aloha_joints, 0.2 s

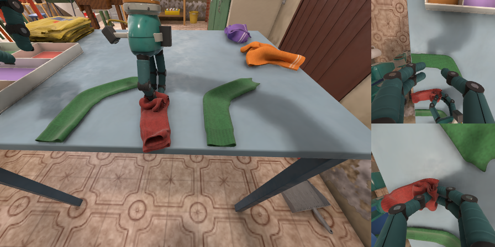R joints 94 13 -89 60 -76 78 -110, 444 74 22, -20 2 -98, 97 -12 -20, 7, tips 0 -11 143, 12 13 145, -12 12 145. L joints 121 75 -123 115 -74 60 50, 409 272 138, 1 0 -100, 100 -3 1, 30, tips 0 24 146, 12 -23 147, -12 -22 147. Torso joints 481. Base. Head 0 49. Camera 186 0 213, 66 0 -75, 0 -100 0
[2.119, 1.314, -2.146, 2.016, -1.287, 1.039, 0.866, 0.24, 0.000, 0.024, 0.146, 0.012, -0.023, 0.147, -0.012, -0.022, 0.147, 1.643, 0.230, -1.552, 1.051, -1.328, 1.353, -1.922, 0.05, 0.000, -0.011, 0.143, 0.012, 0.013, 0.145, -0.012, 0.012, 0.145, 0.481, 0.000, 0.000, 0.000, -0.002, 0.852]

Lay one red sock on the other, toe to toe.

[2.119, 1.314, -2.145, 2.016, -1.287, 1.039, 0.866, 0.24, 0.000, 0.024, 0.145, 0.012, -0.023, 0.147, -0.012, -0.023, 0.147, 1.649, 0.224, -1.546, 1.024, -1.323, 1.365, -1.940, 0.00, 0.000, -0.008, 0.142, 0.012, 0.011, 0.144, -0.012, 0.010, 0.144, 0.481, 0.000, 0.000, 0.000, -0.002, 0.853]
